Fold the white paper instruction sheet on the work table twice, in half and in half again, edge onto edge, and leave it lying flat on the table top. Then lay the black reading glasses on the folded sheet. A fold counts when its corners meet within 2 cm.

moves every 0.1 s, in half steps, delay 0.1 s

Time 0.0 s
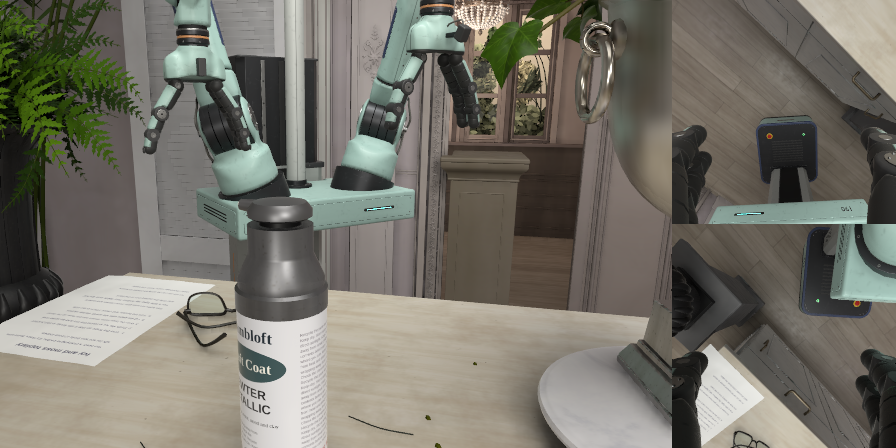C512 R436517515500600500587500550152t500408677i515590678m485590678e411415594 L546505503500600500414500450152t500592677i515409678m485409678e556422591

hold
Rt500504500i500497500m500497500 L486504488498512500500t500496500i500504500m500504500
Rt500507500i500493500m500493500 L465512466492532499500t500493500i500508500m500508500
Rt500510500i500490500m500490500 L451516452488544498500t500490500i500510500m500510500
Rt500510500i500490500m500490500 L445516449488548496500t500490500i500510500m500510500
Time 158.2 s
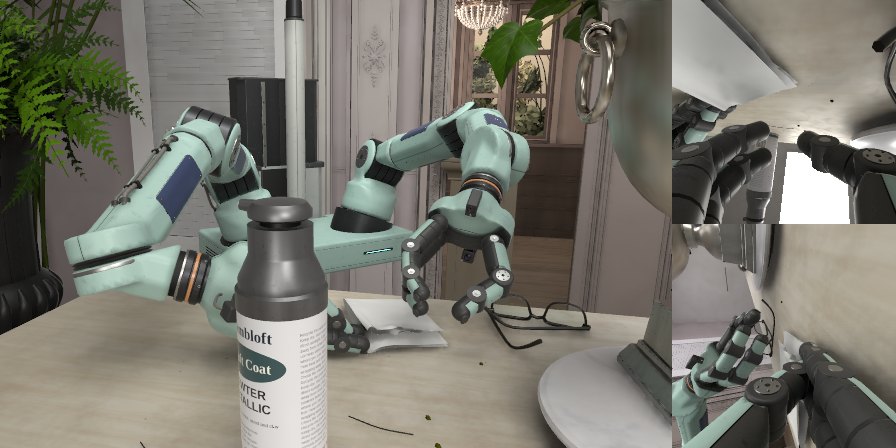C512 R504562406594531516468595502000t500525674i515526692m485526692e447514480 L533556405459554427591517462027t500525677i515476678m485476678e572512544

Ri500488498
Rt500522485i500489498m500489498
hold
Rt500523484i500487498
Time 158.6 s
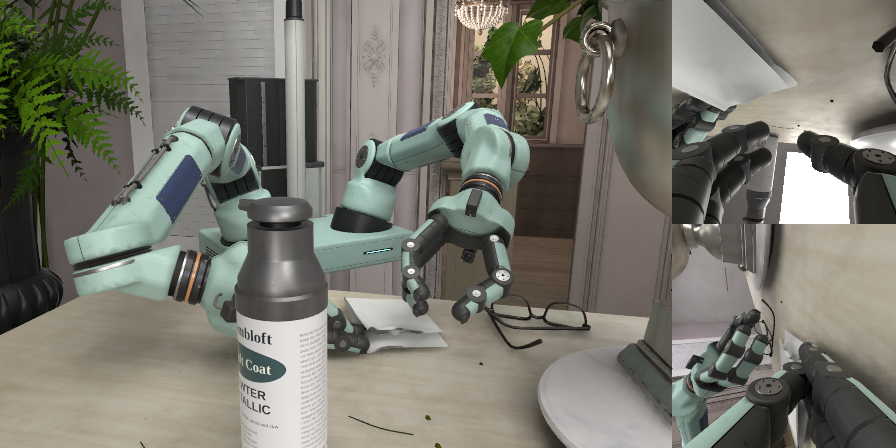C512 R504562406594531516468595502000t500524675i515526691m485525691e447514480 L533556405459554427591517462027t500525677i515476678m485476678e572512544

Rt500520486i500485497m500493499
Rt500521485i500483497 L497500506
Rt500520486i500481496 L484506524
Rt500521485i500480496m500493499 L473512540
Rt500520486i500478495 L471516546
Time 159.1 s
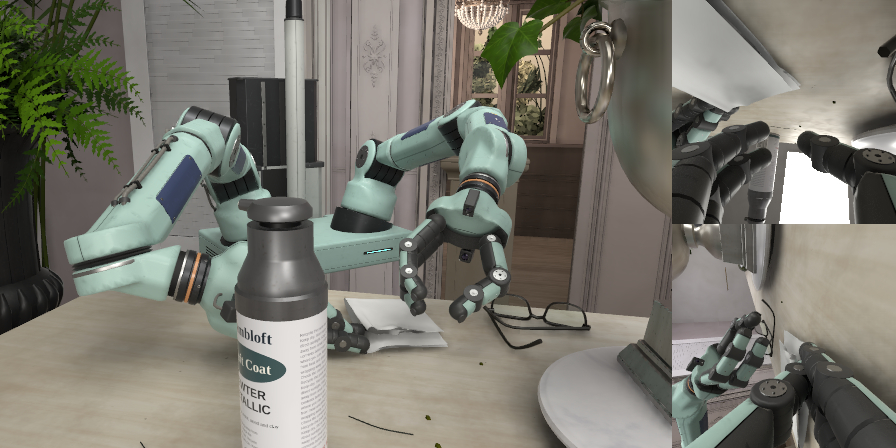C512 R504562406594531516469595502000t500525675i515526691m485525691e447515480 L531557408459554427591517462027t500525677i515476678m485476678e576508547

Rt500521485i500477494 L473520540
Rt500520486i500475493 L482528527
Ri500484496 L492534515
Ri500492499 L499532506
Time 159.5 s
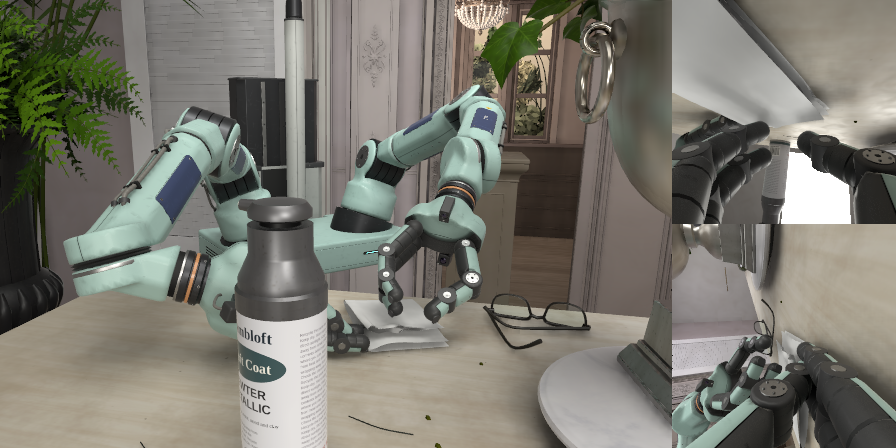C512 R504562406594531516468595502000t500526674i515523690m485526691e447515480 L526563415459554427591517462027t500525677i515476678m485476678e578504549

Rt500520486i500493499 L500526502
Rt500518487i500493499 L500514502
Rt500518487
hold
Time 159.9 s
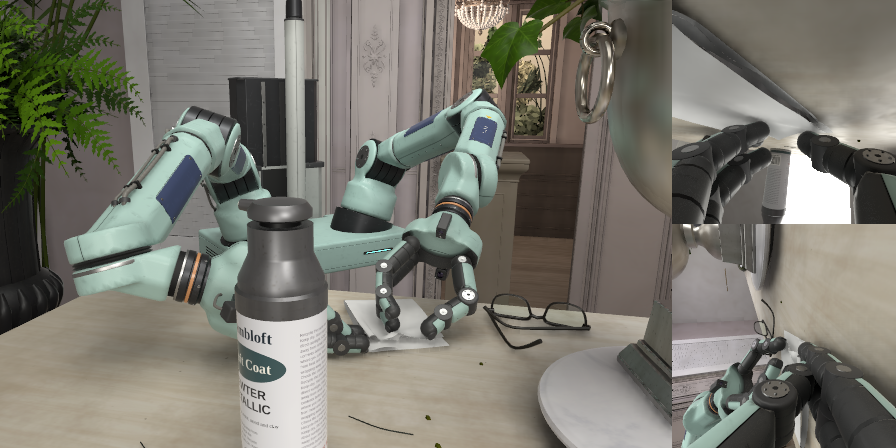C512 R504562406594531516468595502000t500527674i515525691m485527691e447514480 L526567416459554427591517462027t500525677i515476678m485476678e579506549

hold
R502496500
R504494501t500520486
R508496501t500518487
R508500501
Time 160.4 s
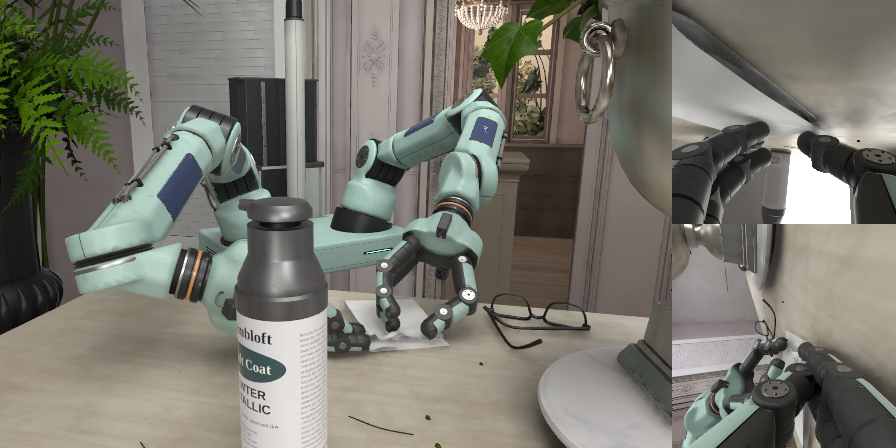C512 R505561406594531516468595502000t500527673i515525691m485527691e448514480 L526567416459554427591517462027t500525677i515476678m485476678e579506549

R506504501 Li500500499
R504510501m500490499
R502512500m500491499
R500512500t500519486m500489499
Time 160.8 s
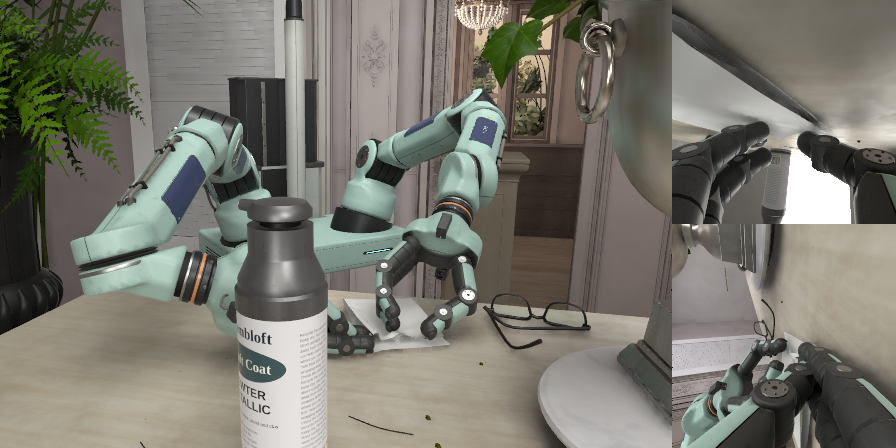C512 R506563407594531516469595502000t500526674i515524691m485526691e448515480 L526567416459554427591517462027t500525677i515476677m485476678e579506549

Rt500518487m500486498
Rt500519487m500483497 Li500500501
Rt500520486m500478495
Rt500519487
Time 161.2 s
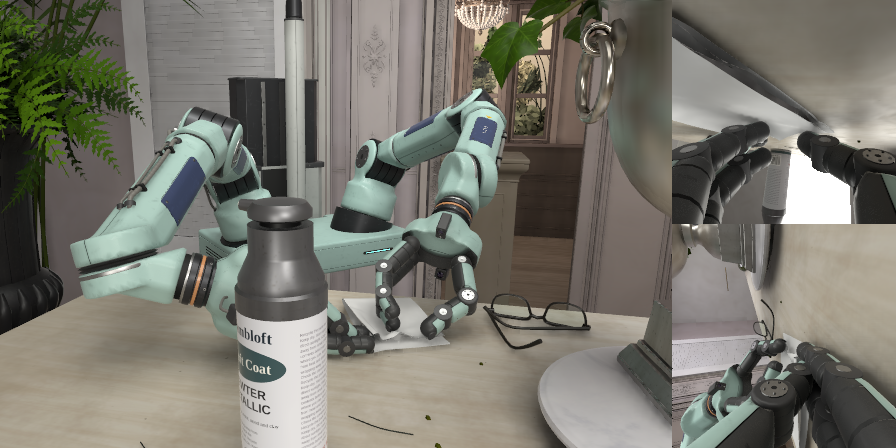C512 R506563407594531515469595501000t500526674i515523691m485524691e448515480 L526567416459554427591517462027t500525677i515476678m485476678e579506549

Rm500479495
Rt500520486m500489498
Rt500518487m500492499 L501502496
Rm500492499 L501502492i500499500
Rt500518487 L502502488
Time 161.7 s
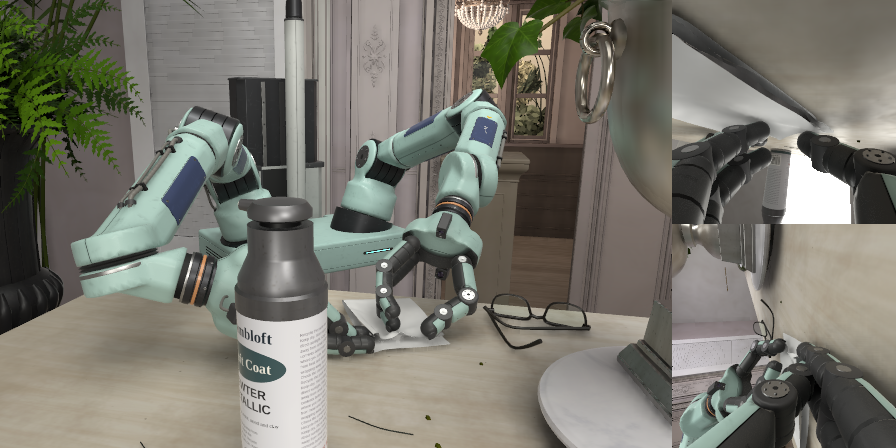C512 R506563407594531515469595501000t500526674i515523691m485525691e449515480 L526567416459554427591517462027t500525677i515476678m485476678e579506549

Rt500519487m500489498 L502502486
Rm500487498 L504502486
Rt500520486m500486498 L504502486
Rt500518487i500492499m500484497 L504502488
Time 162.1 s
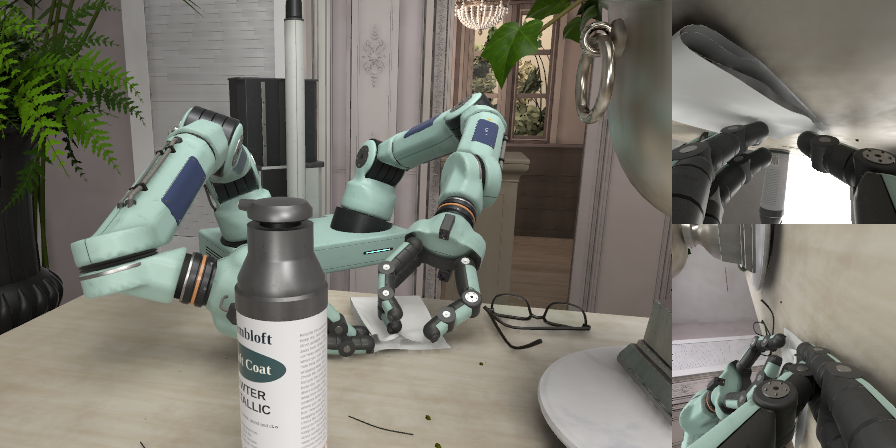C512 R506563407594531515469595501000t500526674i515523691m485525691e449515480 L527567413459554427591517461027t500525677i515475678m485476678e578509547

Rt500518488i500491499m500482497
Ri500489499m500483497 Li500501501
Rt500519487i500488498m500490498
Rt500520486i500486498m500492499 Li500502500
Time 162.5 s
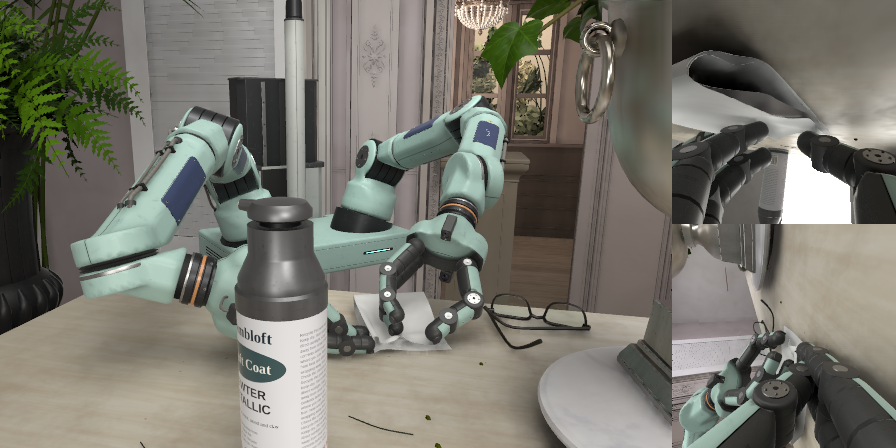C512 R506563407594531515469595501000t500526674i515523691m485525691e448515480 L527567413459554427591517461027t500525677i515475679m485476678e578509547

Rt500518487i500484497 L500502498
R502500500i500483497
R502492500t500520486i500479495
R504490503500508500500t500520487i500477495m500493499e522468512
R503494505500518500500i500484497m500492499
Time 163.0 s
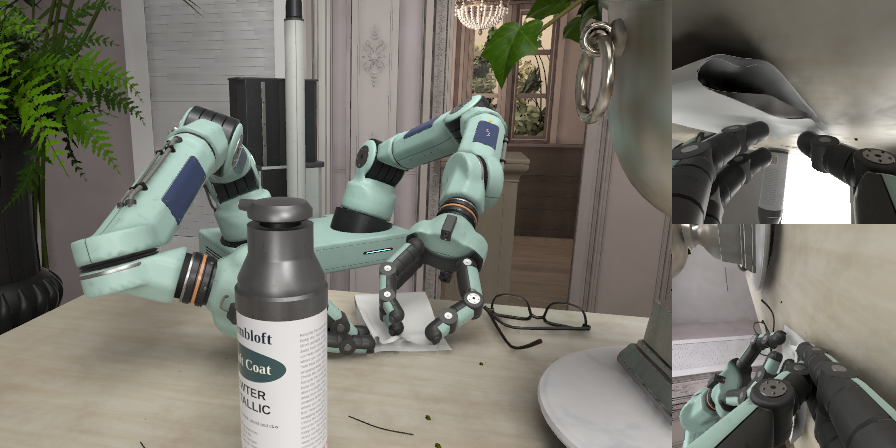C512 R506562406594531515469595502000t500526674i515523691m485526691e450512481 L527567412459554427591517461027t500525677i515476678m485476678e578509547

R503498507500522500500i500487498m500492499
R501504504500514500500t500518488i500488498m500490499
R500510502i500489498m500488498
R500514500i500487498m500484497
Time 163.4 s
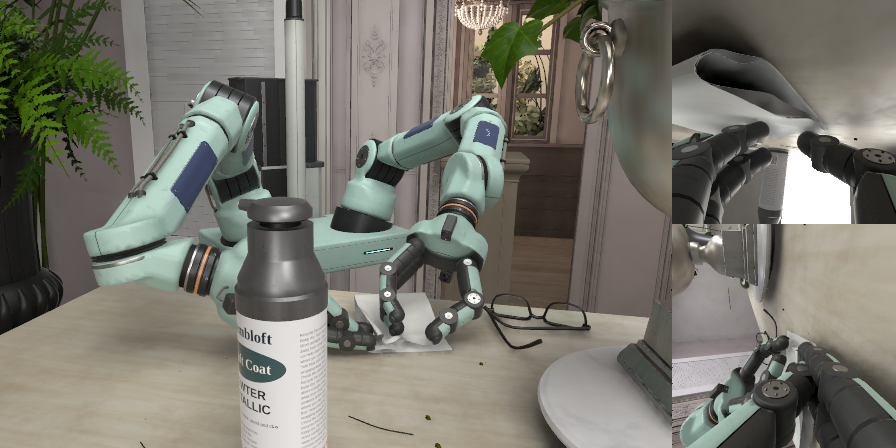C512 R507563407595530504469595505000t500526674i515525691m485526691e455504484 L527567412459554427591517461027t500525677i515476678m485476678e577509547

R502512500m500482497
Ri500486498m500482497
Ri500485497m500480496 Li500501500
Rt500519487i500488498m500480496
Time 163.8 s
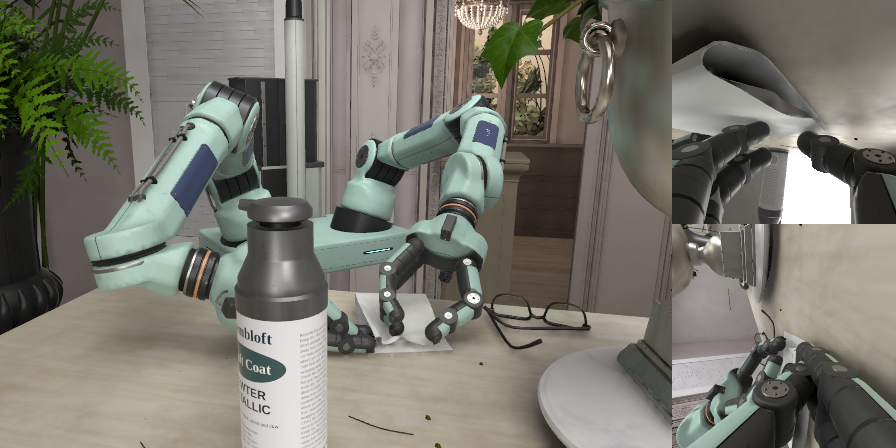C512 R506563407595530504469595505000t500525674i515522691m485524691e455505484 L527567412459554427591517462027t500525677i515476678m485476678e577509547

Rt500520486i500486497m500478495 L500502498
Rt500519487i500485497m500476495
Ri500484497m500474494 L499502494
R502506500t500520486i500483497m500473493 L500502490
Rt500519487i500481496m500471493 L500502490
Ri500479495m500477495 L502502488
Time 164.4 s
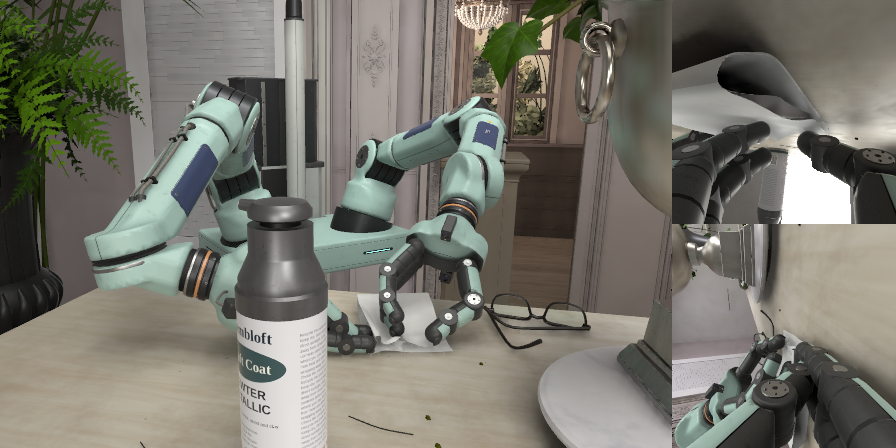C512 R506563407595531503469595505000t500525675i515522691m485523691e455505484 L527567411459554427591517462027t500525677i515477678m485476678e577510546

Rt500521485i500477495m500489498 L500502488
Rt500519487i500476494m500492499 L500502488
Ri500475494m500490498 L500502488
R502506500t500521485i500473493m500488498 L500502490i500499500
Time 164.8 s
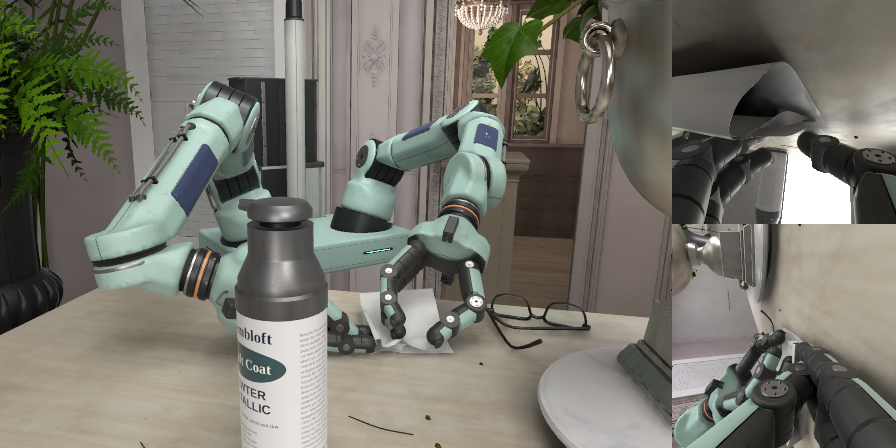C512 R507563407595530503469595505000t500525674i515522691m485524691e455505484 L527567409459555427591517461027t500525677i515477678m485476678e575512545

Rt500519487i500472493m500486498
Ri500471492m500485497
Rt500521485i500470492m500483497
Rt500520487i500480495m500481496
Ri500489498m500475494 L498502498500502500500
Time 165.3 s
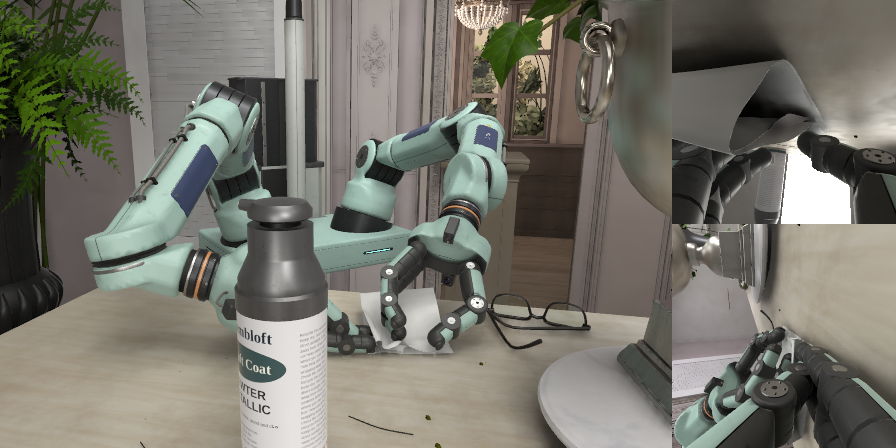C512 R507563407595530504469595505000t500525675i515521691m485523691e455505484 L527567409459554427591517462027t500525677i515476678m485476678e575513545

Ri500492499m500474494 L499502494500510500500
Rt500521485i500486498m500472493 L499500492500520500500
Rt500519487i500484497m500470492 L501500492500524500500i500499501
Ri500484497m500469492 L501502494500522500500
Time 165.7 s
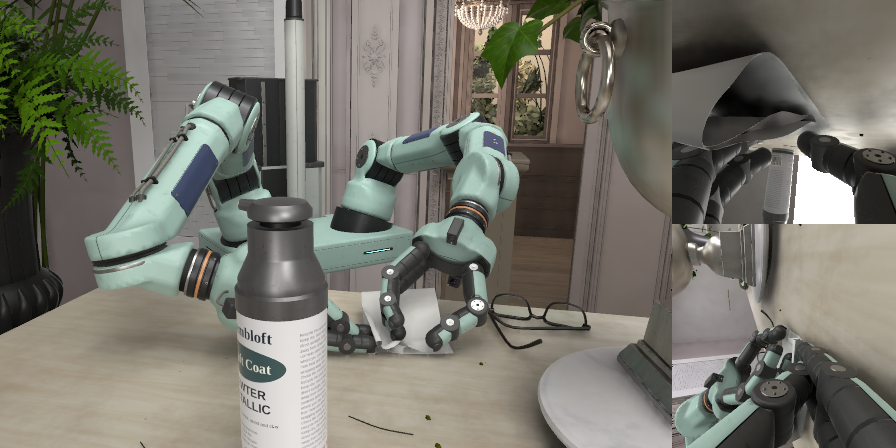C512 R507563407595530503469595505000t500525675i515522691m485522691e455505484 L526567408450555433585517451027t500525677i515476678m485476678e573521542

Rt500520486i500481496m500480496 Li500499501
Rt500521485m500487498
Rt500520486i500480495m500489498
Ri500478495m500492499
R500504500i500479495m500490498
R500496500t500521485i500478494m500489498 Li500498501
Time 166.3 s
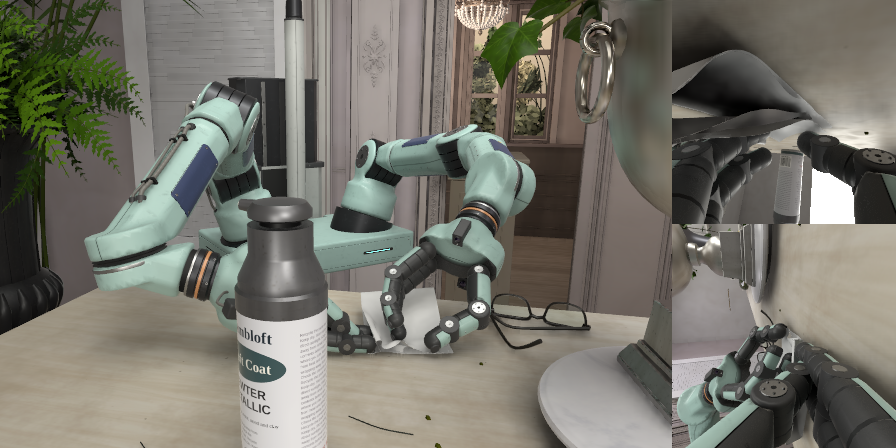C512 R507563407595530504470595505000t500525675i515522691m485524691e455505484 L526567407447555435583517447027t500525677i515477678m485476678e572524541

R495488503499502504500t500520487i500476494m500483497
R482478509494506513500i500479495m500481496
R475470520490512523500t500521485i500487498m500486498 Li500498500
R481460533492518527500t500519487i500489498m500488498e540394565
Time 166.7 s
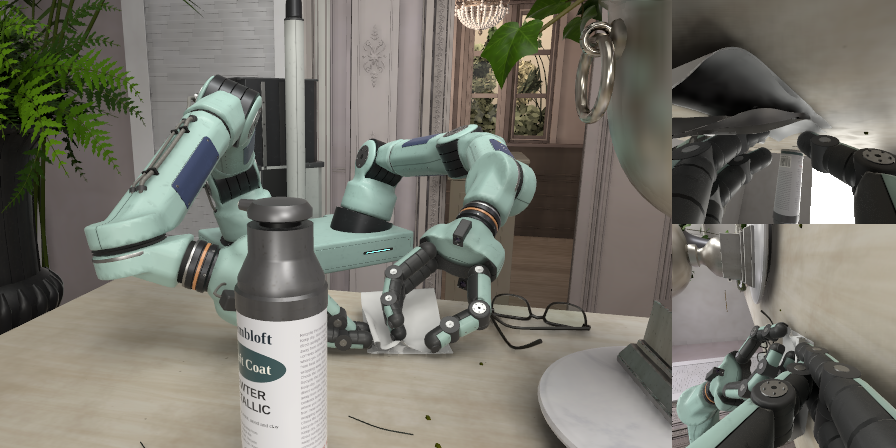C512 R504560408593536500464593504000t500525674i515522690m485524691e459495489 L526567407447555435583517447027t500525677i515476678m485476678e572524541

R495456548496520526500t500519487i500489498e534384580
R505460559501518520500t500520486m500488498e527394585 L500502500498500500500
R512468567502514512500t500518487
R519480574501510504500i500488499
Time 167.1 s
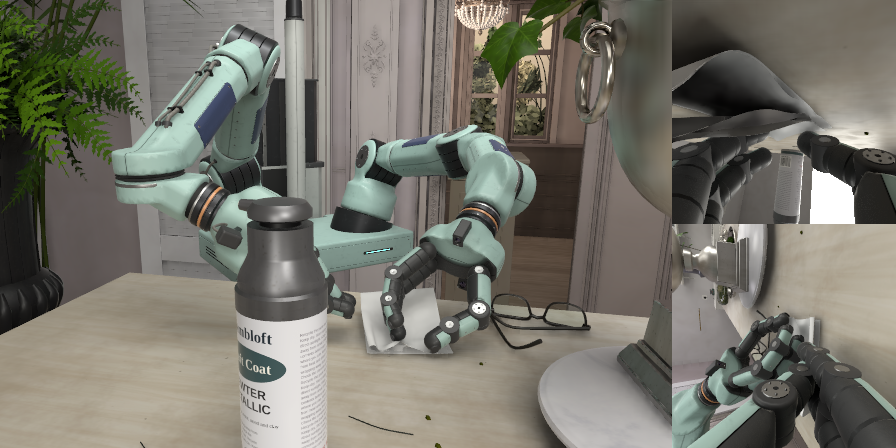C512 R503552419586550486451587508000t500526674i515524691m485526691e465474506 L526567407447554435583517446027t500525677i515476678m485476678e572524541

R522490576500506498500t500518486m500487499
R526496567499500492500t500519484i500489499
R532500552499494484500t500519484i500492499m500489499 Li500499501
R539508534497488477500t500520482m500490499
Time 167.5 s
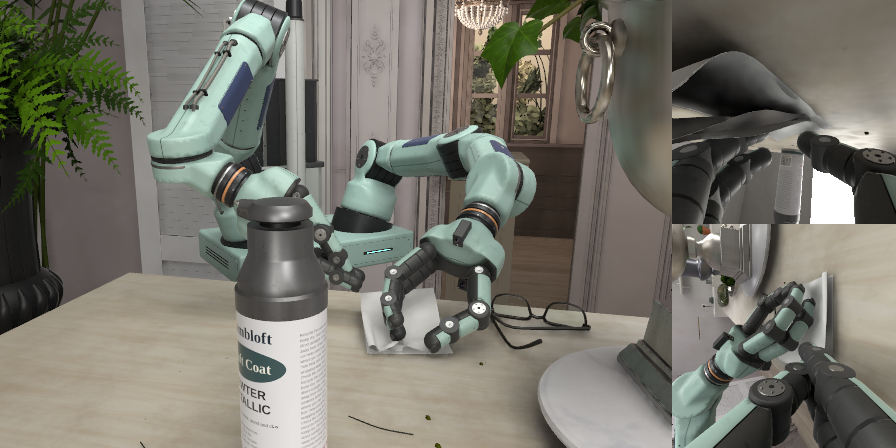C512 R508550434587547483454588509000t500525674i515525691m485526691e466465515 L526567407447554435583517446027t500525677i515476678m485476678e572524541

R541512521496484471500m500488498
R542514515497480469500t500521481
R537512512496482471500t500523478i500493499m500489498
R523508508497490481500t500520481i500494499
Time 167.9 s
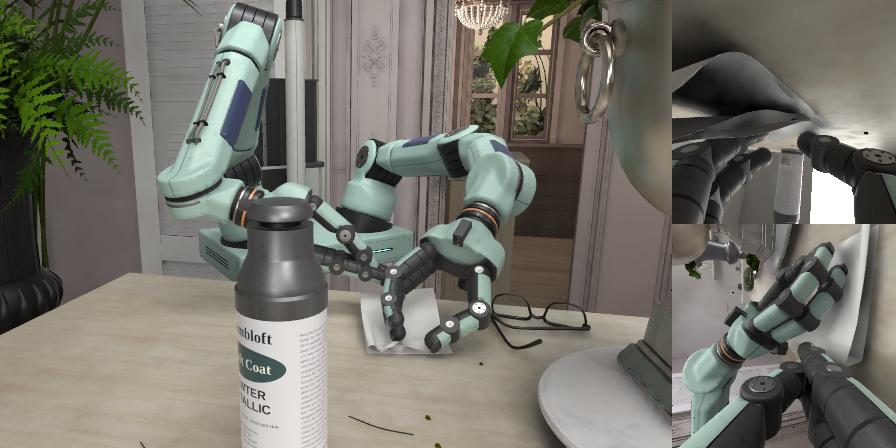C512 R517552439596528493472596503000t500523674i515524691m485525691e462472506 L526567407447554435583517446027t500525677i515475678m485476678e572524541

Rt500526476i500495499m500490499
Rt500525477
Rt500521481
Rt500525477 Li500500501
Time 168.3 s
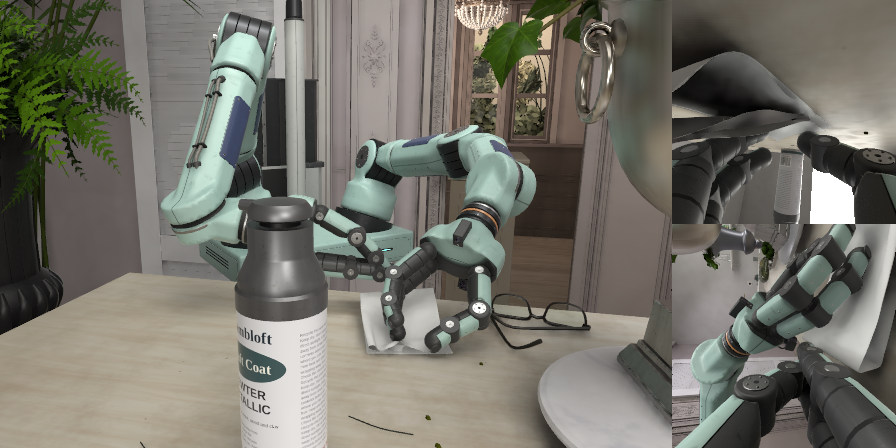C512 R519552439597522495478597501000t500522674i515523691m485523691e462474505 L526567407447554435583517446027t500525677i515475678m485476678e572524541

R502508498500498498500t500525478 Li500501500
R505516497501496496500t500522480
R505520497 L498502498
R503518496t500521481
